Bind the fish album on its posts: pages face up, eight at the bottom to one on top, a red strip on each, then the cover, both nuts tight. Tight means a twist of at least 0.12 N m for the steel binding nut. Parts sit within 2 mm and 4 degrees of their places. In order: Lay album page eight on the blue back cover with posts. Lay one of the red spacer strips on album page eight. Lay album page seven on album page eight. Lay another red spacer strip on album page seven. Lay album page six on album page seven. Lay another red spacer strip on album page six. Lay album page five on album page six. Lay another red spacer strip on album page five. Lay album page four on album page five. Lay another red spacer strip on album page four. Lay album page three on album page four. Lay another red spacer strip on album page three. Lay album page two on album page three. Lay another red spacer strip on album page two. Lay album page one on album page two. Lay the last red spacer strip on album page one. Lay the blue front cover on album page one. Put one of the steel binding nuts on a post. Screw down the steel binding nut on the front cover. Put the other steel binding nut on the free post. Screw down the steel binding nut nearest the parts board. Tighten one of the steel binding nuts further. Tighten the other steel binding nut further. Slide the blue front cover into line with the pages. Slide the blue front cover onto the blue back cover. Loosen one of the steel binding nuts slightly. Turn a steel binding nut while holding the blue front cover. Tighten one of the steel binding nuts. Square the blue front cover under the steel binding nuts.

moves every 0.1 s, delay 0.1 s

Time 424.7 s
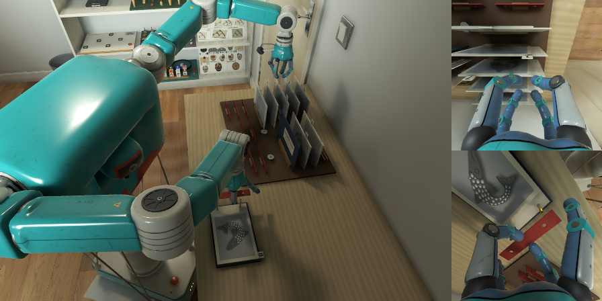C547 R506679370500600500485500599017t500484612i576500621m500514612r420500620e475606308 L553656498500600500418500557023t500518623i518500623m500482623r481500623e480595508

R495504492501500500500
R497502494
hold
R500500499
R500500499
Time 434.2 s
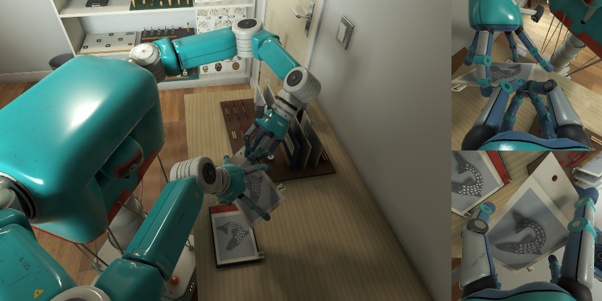C547 R515645354553573542568433531123t500432623i593500611m500568624r404500609e459598266 L516637372444570456417450525002t500507622i508500623m500492623r492500622e517602462

Rt500504500m500496500 Lm501534470
Rm500496500 Lm501534470
Rt500503500m500496500 Lm501534470
Rm500496500 Lm501534470
Rm500501500 Lm501534470
Rt500502501i502500498m500495501 Lm501534470
Rt500503501i500500499m500493501r502500502 Lm501534470
Rt500504501i499500501m500492501r504500503 Lm501534470
Ri499500501r504500504 Lm502534470
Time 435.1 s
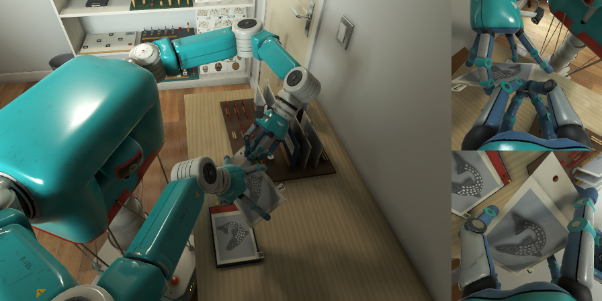C547 R515646355553573542568433531112t500437624i592500613m500562623r405500610e460598266 L516637372444570456417450525002t500507622i508500623m500492623r492500622e517602462

Ri499500500 Lm502534470
Ri499500501r504500503 Lt501480486m502534470
Lt500484490i473500478m501528479r523499484
Ri497500502 Lt500494497i489500494m501511494r508500496
Ri499500501r503500502 Lt500501500i501500500m500499500r499500500
Lt500502500i502500500m500498500r498500500
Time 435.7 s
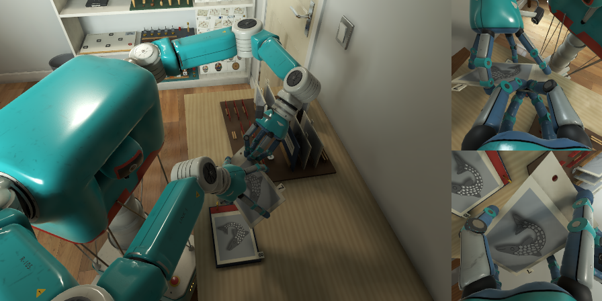C547 R515646355553573542568433531112t500437624i589500615m500562623r411500614e460598266 L516637372444570456417450525004t500508622i508500623m500491624r491500622e517602462

Ri499500500r503500502 Lt500503500i503500500m500497500r497500500
Ri500500499 Lt500504499i504500499m500496499r496500499
Lt500509500i510500499m500491499r491500500
Ri496500502r502500501 Lt500509500i509500500m500490499r491500501
Ri497500502 Lt500505501i506500500m500494500r495500501
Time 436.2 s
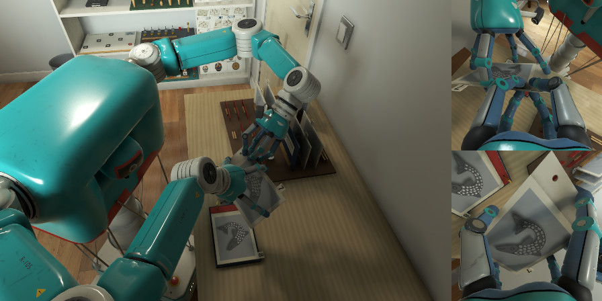C547 R515646355553573542568433531112t500437624i589500614m500562623r413500616e460598266 L516637372444570456417450525018t500516622i515500622m500485623r485500622e517602462

Li502500501
R499498500 L500498501m500501501
Ri498500502 L503493504m500501500
L508487509501500499500m500501500
L513480520502501498500
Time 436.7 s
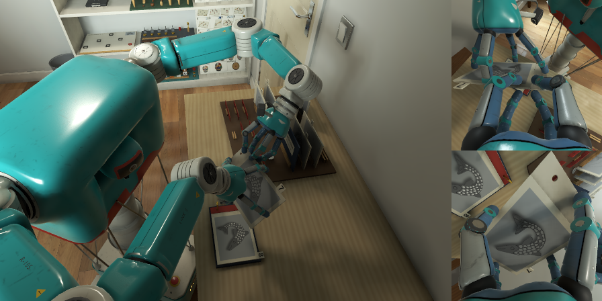C547 R515646355553573542568433531112t500437624i587500616m500562623r414500616e460598266 L518636373444570456417450525025t500519623i519500623m500481623r481500623e516601462

R499499500 L514478532503503497500r500500501
R496503497498501504500 L507487545506506494500
R493510494495504508500e502493505 L496500554510509491500t500498500i498500500m500502500r502500500
R489519489491507514500 L488510557512511490500t500495498i492500497m500507497r507500497
R485526484488510520500 L483516557512511489500t500498500i498500500m500502500r502500500
